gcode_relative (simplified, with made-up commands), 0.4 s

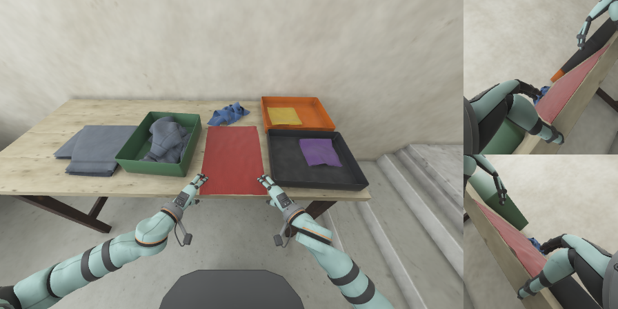R 422 -117 820, 59 28 -76, 68 33 65, 78, tips 13 -6 105, 18 85 105, 3 84 105. L 424 110 822, 59 -29 -76, -68 33 -65, 78, tips 13 6 104, 18 -85 105, 3 -85 105. Base. Head 0 40. Camera 163 0 1327, 65 0 -76, 0 -100 0

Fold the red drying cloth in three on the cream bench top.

T1 G91 G1 X-8.1 Y-1.5 Z-22.4 A3.4 B-7.3 C0.0 S78.7
T2 G91 G1 X-7.9 Y-1.5 Z-23.5 A-3.2 B-7.4 C0.1 S79.2
